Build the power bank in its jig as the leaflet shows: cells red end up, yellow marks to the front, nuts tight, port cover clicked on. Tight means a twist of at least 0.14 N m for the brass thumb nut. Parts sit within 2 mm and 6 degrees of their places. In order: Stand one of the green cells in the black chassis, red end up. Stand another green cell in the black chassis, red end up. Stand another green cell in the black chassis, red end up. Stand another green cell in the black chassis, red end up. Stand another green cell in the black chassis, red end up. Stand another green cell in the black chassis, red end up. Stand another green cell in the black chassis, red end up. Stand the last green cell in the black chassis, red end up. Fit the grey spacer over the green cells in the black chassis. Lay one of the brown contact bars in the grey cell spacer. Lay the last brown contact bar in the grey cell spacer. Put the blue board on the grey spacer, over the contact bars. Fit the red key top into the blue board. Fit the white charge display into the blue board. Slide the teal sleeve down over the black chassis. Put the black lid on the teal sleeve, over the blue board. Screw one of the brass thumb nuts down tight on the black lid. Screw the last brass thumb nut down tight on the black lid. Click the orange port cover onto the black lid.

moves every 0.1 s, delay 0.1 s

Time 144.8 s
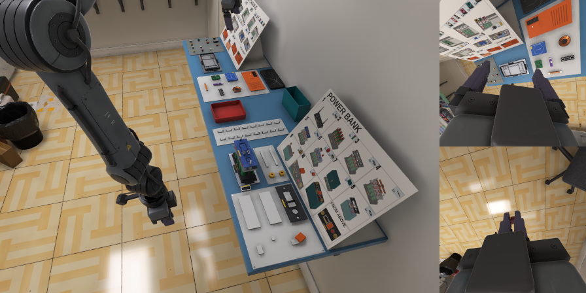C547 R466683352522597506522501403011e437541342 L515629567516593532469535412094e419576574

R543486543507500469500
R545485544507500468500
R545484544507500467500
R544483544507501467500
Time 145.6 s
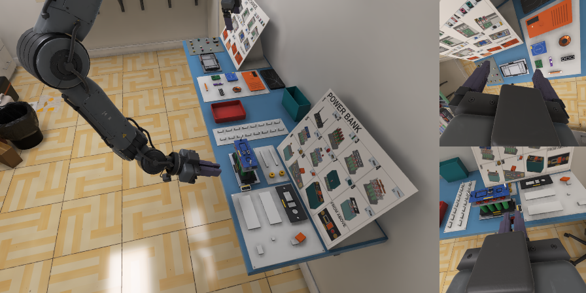C547 R506669391593530521522500403011e424568372 L515629567516593532469535412094e419576574

R537491527506500473500
R532497518504500479500
R526501512503500486500
R517501505502500492500
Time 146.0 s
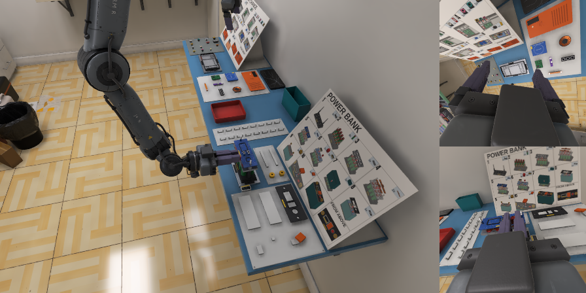C547 R518668398597503522522500403011e437583393 L515629567516593532469536412094e419576574

R510501502
hold
R501501500500500500500
hold
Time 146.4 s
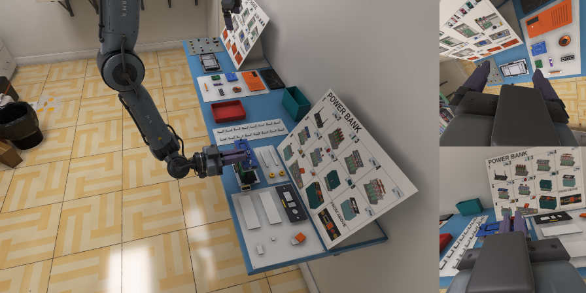C547 R520668398597500522522500403011e441585396 L515629567516593532469535412094e419576574

hold
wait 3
R501500500
R503501501
R505502501
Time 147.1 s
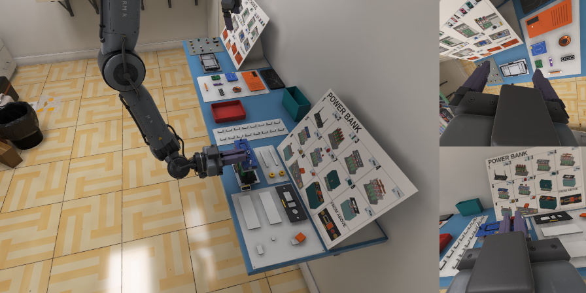C547 R521668399597500522522500403011e441585396 L515629567516593532469535412094e419576574

R505503502
R504503502
R504503501
R503504500
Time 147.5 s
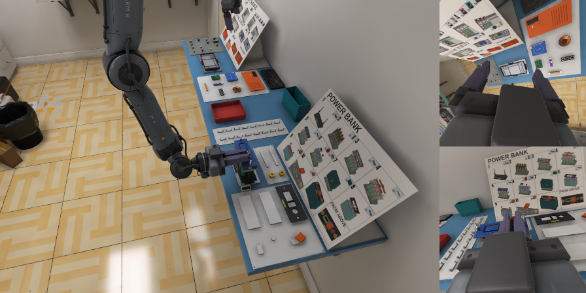C547 R523669399597500522522500403011e444586397 L515629567516593532469535412094e419576574

R502504500
R500504500
R500504500
hold
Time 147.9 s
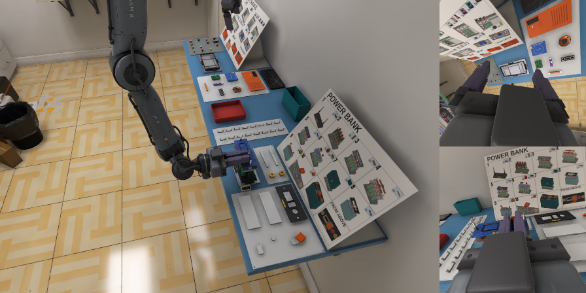C547 R523671399597500522522500403011e447587399 L515629567516593532469535412094e419576574

hold
hold
R500500500500500500515
R500500500500500500504
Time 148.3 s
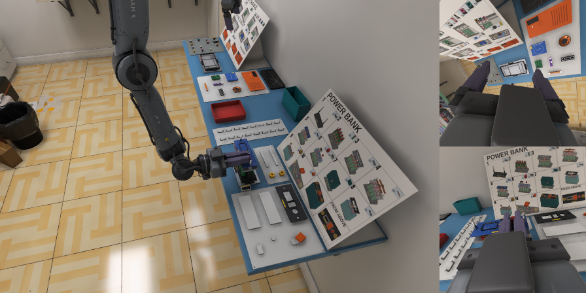C547 R523671399597500522522500403011e448587399 L515629567516593532469535412094e419576574

hold
hold
R500498500
R500494500
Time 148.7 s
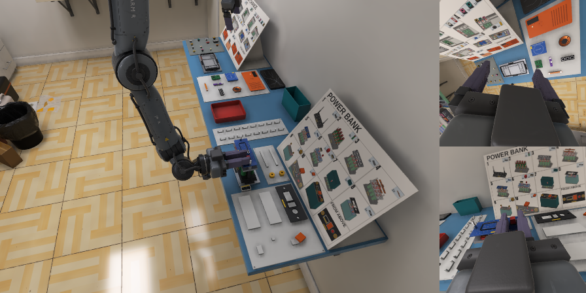C547 R523671399598500522522500402015e447587399 L515629567516593532469535412094e419576574

R500488499
R500481497501501501500
R501478495503504504531
R502480492506508509500e471480468
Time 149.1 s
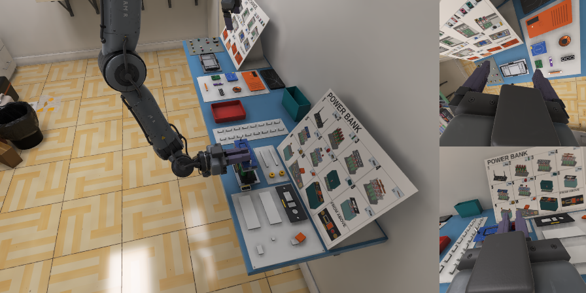C547 R524664398598503520519503402015e436582390 L515629567516593532469535412094e419576574

R505485489509512514500
R507492485512516518500
R507499483514518520500
R506504481515519521500
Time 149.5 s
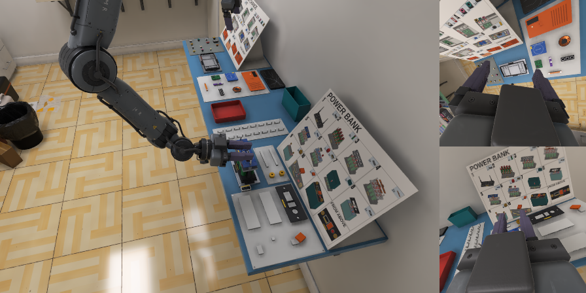C547 R526660392596527500494522403046e426573379 L515629567516593532469535412094e419576574

R505509480515519522500
R503513481515518523500
R501516484515517524500
R498519486514517524500
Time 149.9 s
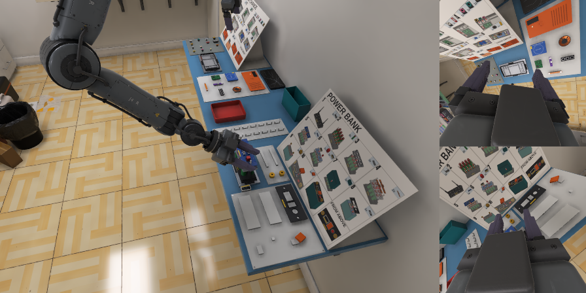C547 R528664385582555486462534414046e424570375 L515629567516593532469535412094e419576574

R496522489514517524500
R495524494514517523500
R495524498513517523500
R494525502513518524500
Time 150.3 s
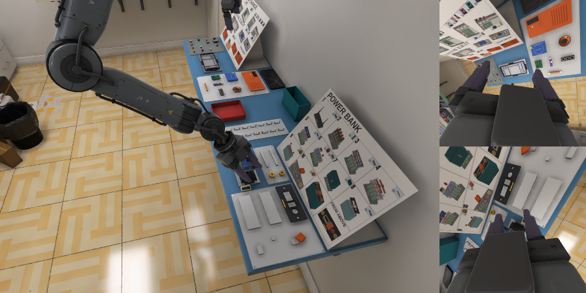C547 R526675381549586484427530438046e429573376 L515629567516593532469535412094e419576574

R494525503513519524500
R494524505513519523500
R495523505512517520500
R495521504511514517500
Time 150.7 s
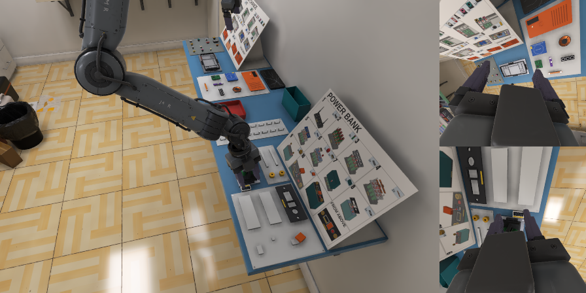C547 R523685382517598491408513463046e441582387 L515629567516593532469535412094e419576574

R496517503508510513500
R498512502505506508500
R499508501
hold
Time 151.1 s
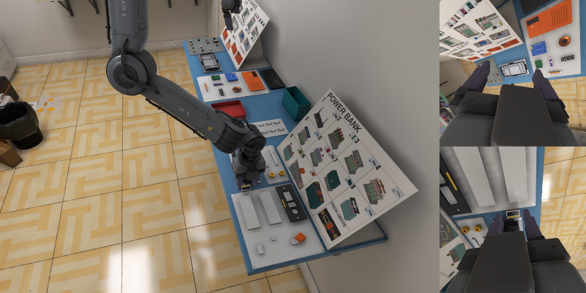C547 R522691383500600500403500477046e450586392 L515629567516593532469535412094e419576574

R500500500500500500500
hold
hold
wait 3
R501508500e506500496
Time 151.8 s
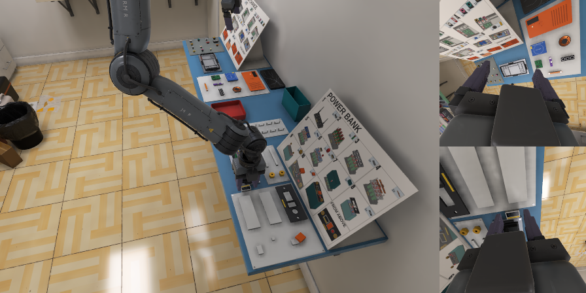C547 R522692384500600500403500477046e450586392 L515629567516593532469535412094e419576574

R501515500e511500496
R501514499
R500510500
hold
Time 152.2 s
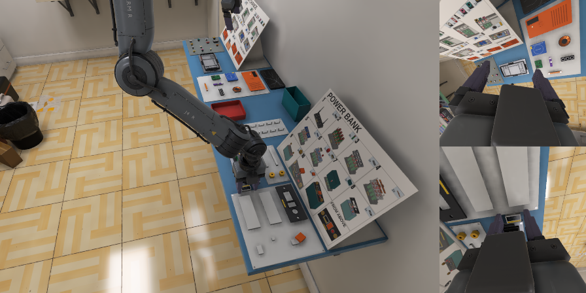C547 R522697383500600500403500477046e454586392 L515629567516593532469535412094e419576574

hold
R500500500
R500500500500501501460
R500500501500501501460
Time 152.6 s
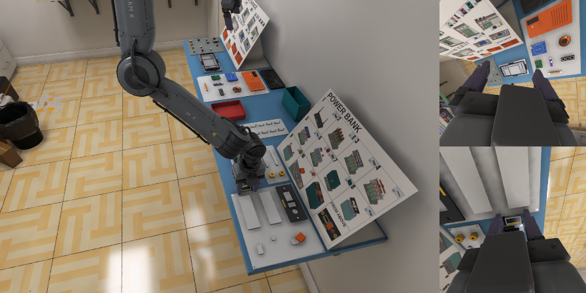C547 R522698383500600500403500477046e454586392 L515629567516593532469535412094e419576574

R500500501500500500460
R500500500
R500500499500500500463
hold
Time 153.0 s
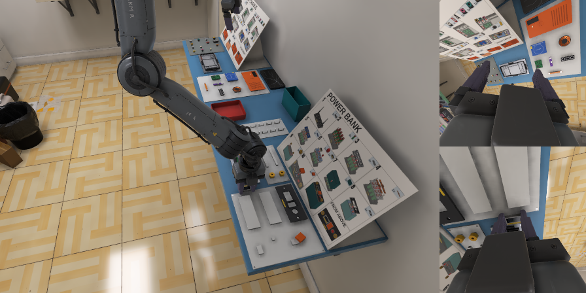C547 R522698383499600500403499477033e454586392 L515629567516593532469535412094e419576574

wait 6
R501500500
hold
hold
R501498500
R501495498
R500491494
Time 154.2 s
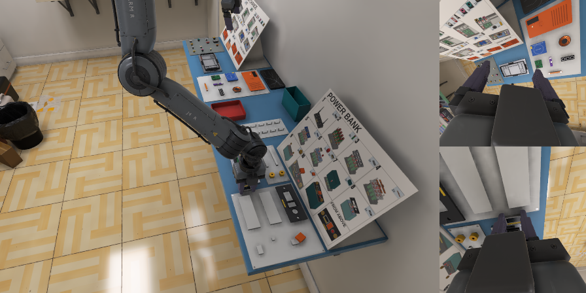C547 R523697384500600500403500477033e454586392 L515629567516593532469535412094e419576574

R499489487
R498491479
R499493474
R499497472
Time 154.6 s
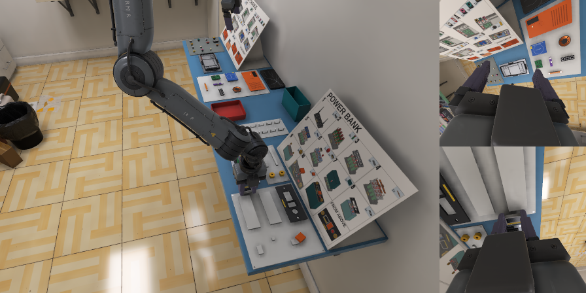C547 R522693377500600500403500477033e453585389 L515629567516593532469535412094e419576574

R499502474
R499505482
R500505489
R500504495
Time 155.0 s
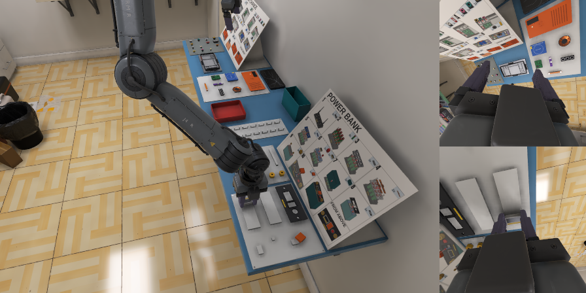C547 R522694367500600500403500477033e456584386 L515629567516593532469535412094e419576574

R500503499
hold
hold
R500500500500500500514
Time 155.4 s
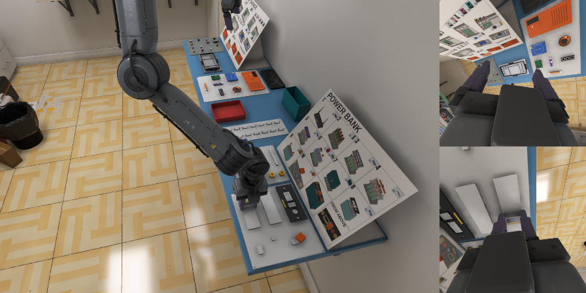C547 R522695366500600500403500477033e457584386 L515629567516593532469535412094e419576574

R499500500500500500507
hold
hold
hold
hold
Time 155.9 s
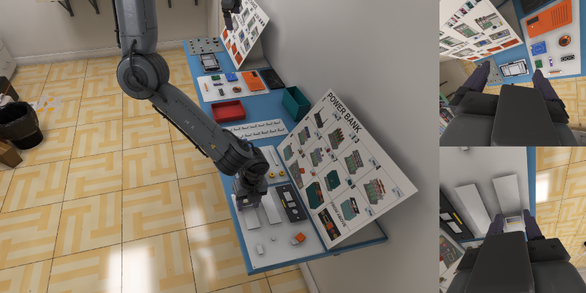C547 R522695366500600500403500477042e457584386 L515629567516593532469535412094e419576574

hold
R500497500500498500500
R500494500500495500500
R500492500500487500500
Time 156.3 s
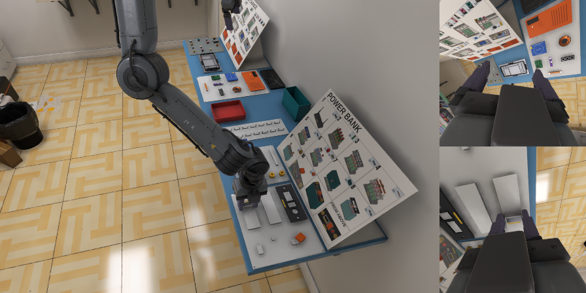C547 R522694366500600500403500475040e456584385 L515629567516593532469535412094e419576574

R500492501500478500500e498494485
R500493500500469500500e500491479
R500495501500462500500e503490477
R500497502500458500500
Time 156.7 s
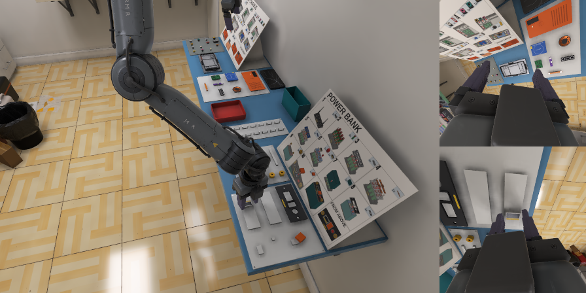C547 R522691367500600500420499440040e456580377 L515629567516593532469535412094e419576574

R500497502501456500500
R500497501501456500500
R500497501500457500500
R499498501500461500500
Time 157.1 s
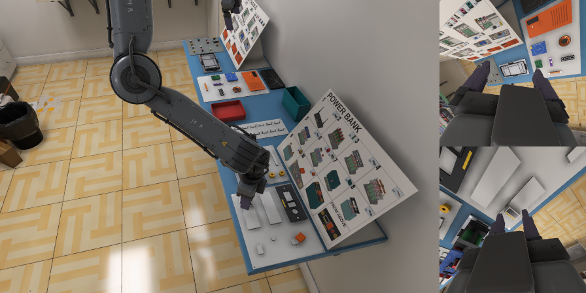C547 R522690367500600500474500403040e459575368 L515629567516593532469535412094e419576574

R499499501500466500500
R500499501500476500500
R500500501500485500500
R500500501501493500500
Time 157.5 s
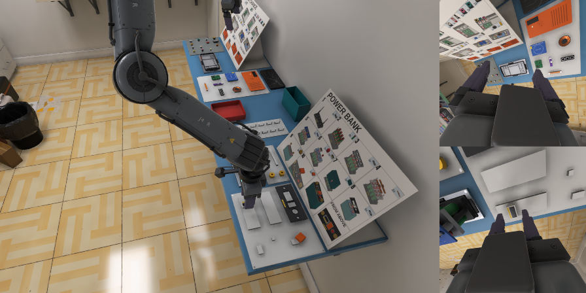C547 R521689368500600500519500402040e462572363 L515629567516593532469535412094e419576574

hold
hold
hold
hold
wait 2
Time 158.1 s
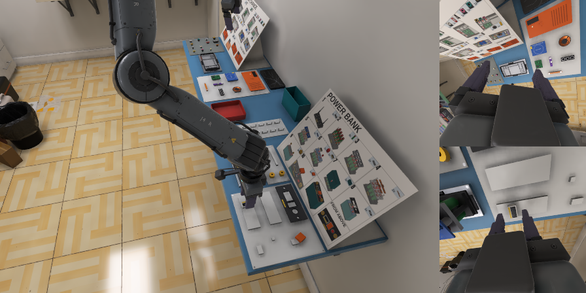C547 R521689368500600500523500403040e462572363 L515629567516593532469535412094e419576574

R500508500499500500492
R501515500
R500514501
R500510500
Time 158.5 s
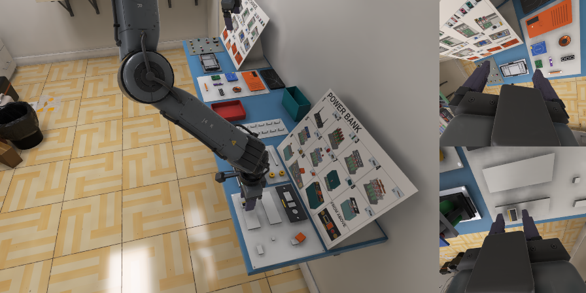C547 R522694368500600500523500403032e464574366 L515629567516593532469535412094e419576574

hold
hold
R501500500
R500501500500500500468
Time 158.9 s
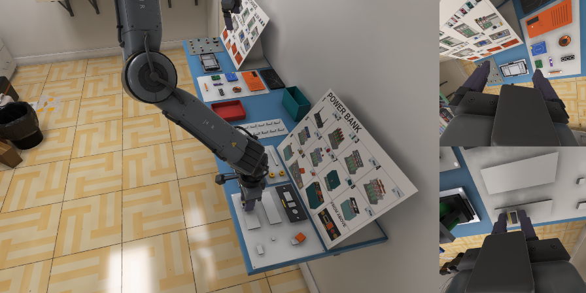C547 R522695368500600500523500403032e465574366 L515629567516593532469535412094e419576574

R500500500
hold
hold
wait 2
R500496500
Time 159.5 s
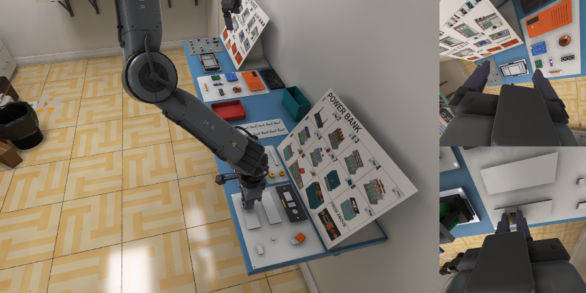C547 R522695368500600500523500403019e465574366 L515629567516593532469535412094e419576574

R500491501500498500500
R500482502500493500500
R500474505500488500500
R500467507500481501500
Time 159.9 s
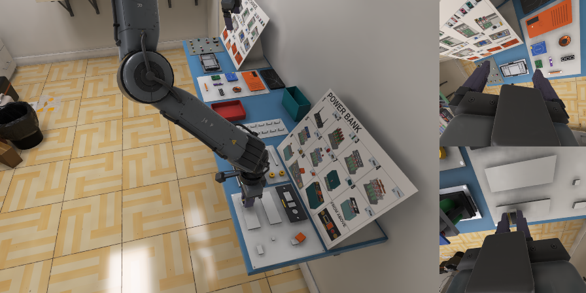C547 R522687369500600499533499405019e462571362 L515629567516593532469535412094e419576574

R499463510500475501500
R499462515501472500500
R499464520501470501500
R499471527500468501500
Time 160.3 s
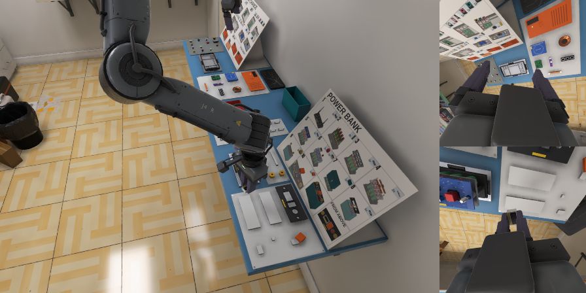C547 R521671375500600499568500427019e461562353 L515629567516593532469535412094e419576574

R500478532500468500500
R499487537500469500500
R499493541501469501500
R499498544501469501500
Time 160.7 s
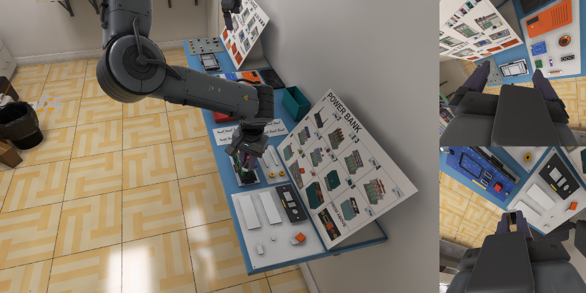C547 R521664389500600499592500461019e465562352 L515629567516593532469535412094e419576574

R499501543500470500500
R499505540500472500500
R499509535500475500500
R499513526500480500500
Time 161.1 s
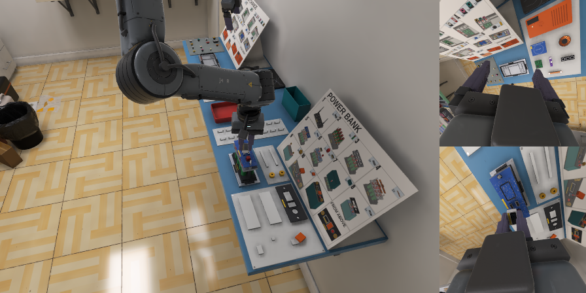C547 R520666409500600499600500510019e471567359 L515629567516593532469535412094e419576574

R499515517500487500500
R500514509500494500500
R500510503500498500500
R500505500
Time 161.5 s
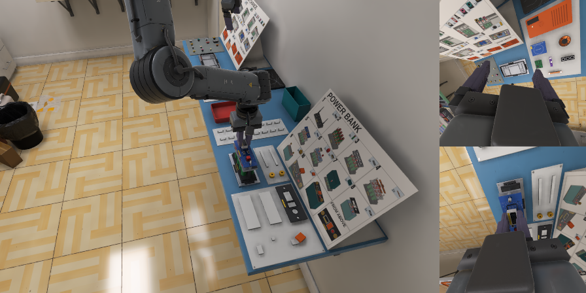C547 R520672414499600499598501522019e473570363 L515629567516593532469535412094e419576574

hold
hold
R500500500
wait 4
R500501501
R500502501
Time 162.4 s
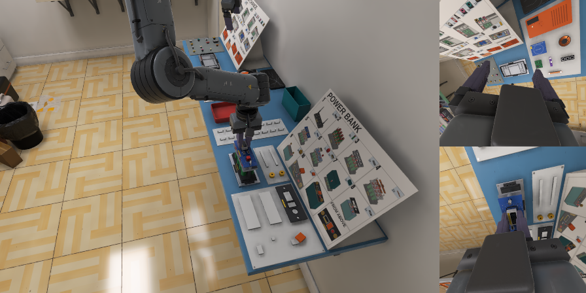C547 R520673414499600499597501522019e473570363 L515629567516593532469535412094e419576574

R500504501
R501504500
hold
hold
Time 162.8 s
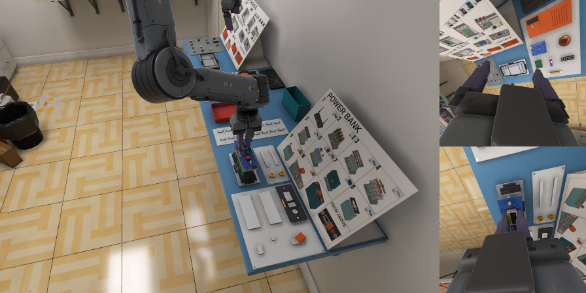C547 R520674414499600499597501522019e473571363 L515629567516593532469535412094e419576574

R499500500
hold
hold
R500500500500500500515
R500500500500500500507
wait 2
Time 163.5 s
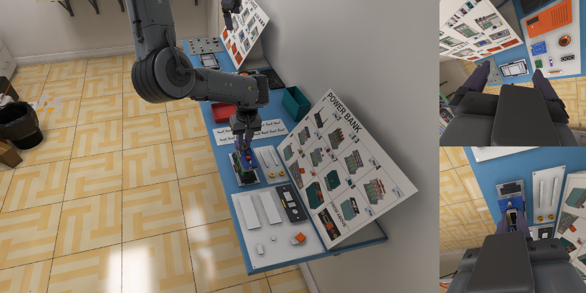C547 R520674414499600499597501522024e473571363 L515629567516593532469535412094e419576574

hold
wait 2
R500497500
R500493500500500500488
R500487501
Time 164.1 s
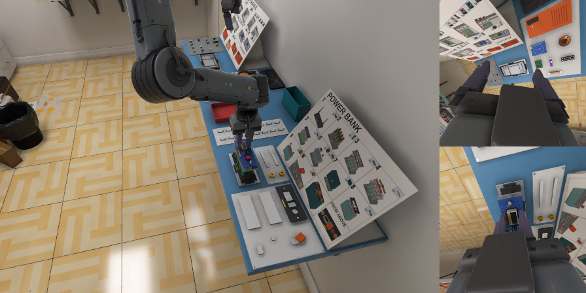C547 R520673414499600499597501522019e473571363 L515629567516593532469535412094e419576574

R501482504500500499500
R501482513501501497500
R501485524501502496493
R501490538501504495504
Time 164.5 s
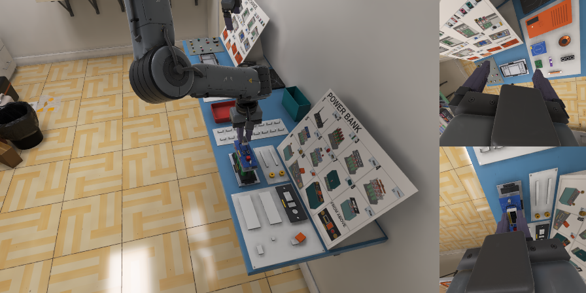C547 R520666418503600500598497521019e472570363 L515629567516593532469535412094e419576574

R503495548501505493500
R504499553501507493500
R505500554500508494500
R508499554500509497500
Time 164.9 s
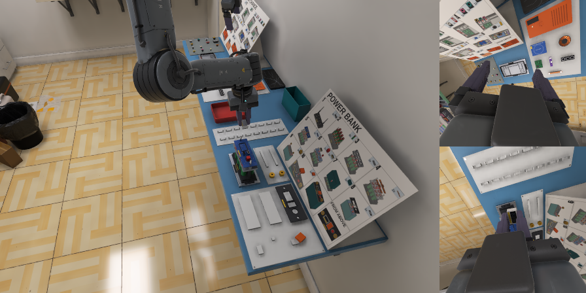C547 R522664439512599500599488512019e473578374 L515629567516593532469535412094e419576574

R510499552500510501500
R512499547501511505500
R512499540501510507500
R509499529501508507500
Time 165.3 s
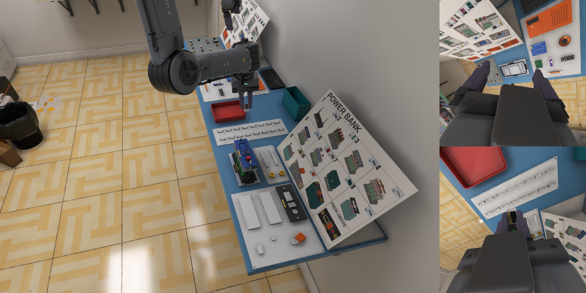C547 R527664463507600499600493495019e474587397 L515629567516593532469535412094e419576574

R505499518501506506500
R501499508501504504500
hold
hold
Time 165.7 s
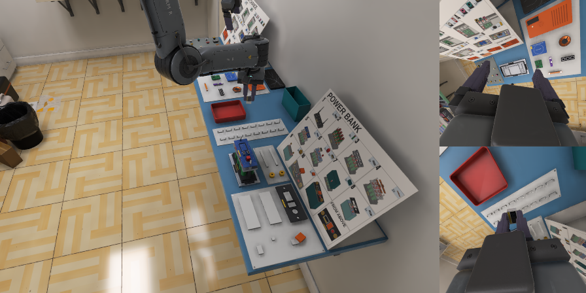C547 R528663468500600500599500489019e473588407 L515629567516593532469535412094e419576574

hold
hold
B503497507
B510491521
